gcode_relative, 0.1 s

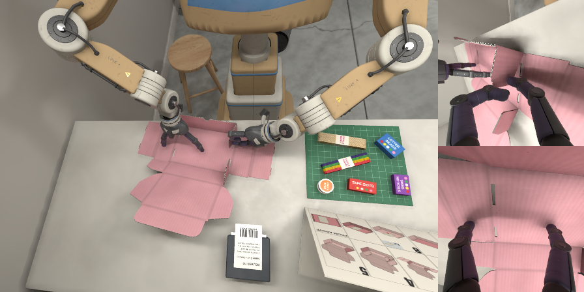R 398 -251 816, 25 -3 -97, 11 99 0, 126, tips 0 -74 146, 0 74 147. L 387 -54 841, -6 -70 -71, 4 71 -70, 0, tips 0 0 146, 0 -11 108. Base. Camera 659 20 1573, -33 -16 -93, -8 99 -15

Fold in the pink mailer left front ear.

T1 G91 G1 X0.0 Y0.0 Z0.0 A0.0 B0.0 C0.0 S116.7
T2 G91 G1 X-3.7 Y-7.6 Z-0.8 A0.0 B0.0 C-1.9 S0.0
